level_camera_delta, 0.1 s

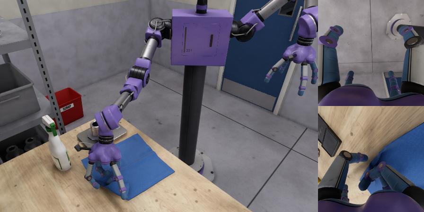R -229 789 590, -10 92 -39, 70 35 63, 33, tips 0 -26 176, -25 0 113, -1 27 178, -140 0 160. L 633 517 972, 0 100 0, -100 0 5, 195, tips 0 110 179, 110 0 179, 0 -110 179, -110 0 179. Camera 816, 0 57 82, 100 0 0

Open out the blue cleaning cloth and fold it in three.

R492494486489501502503t500500500i500500500m500503501 L500500500
